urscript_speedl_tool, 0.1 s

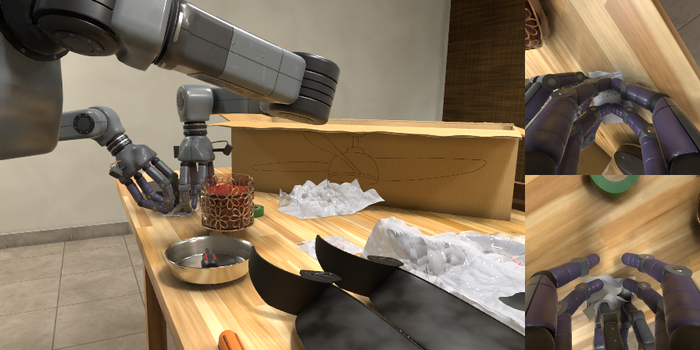R -160 277 1068, 5 99 -10, -7 -10 -99, 31, tips 22 -27 173, 22 23 172, -22 25 173, -22 -24 172. L -236 274 1069, 63 78 -3, -73 60 32, 0, tips 22 5 175, 22 -8 175, -22 -7 175, -22 6 175. Camera 296, 0 18 98, 100 0 0

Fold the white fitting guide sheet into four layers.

speedl(in_tool([-0.007, 0.001, 0.021, 0.38, 0.03, -0.07]), a=5) # right
rq_move(156) # right
set_thumb([0.000, 0.000, 0.000]) # right
set_index([0.000, 0.000, 0.000]) # right
set_middle([0.000, 0.024, 0.004]) # right
set_ring([0.000, 0.000, 0.000]) # right
speedl(in_tool([0.000, 0.000, 0.000, 0.00, 0.00, 0.00]), a=5) # left
rq_move(254) # left
set_thumb([0.000, 0.000, 0.000]) # left
set_index([0.000, 0.000, 0.000]) # left
set_middle([0.000, 0.000, 0.000]) # left
set_ring([0.000, 0.000, 0.000]) # left
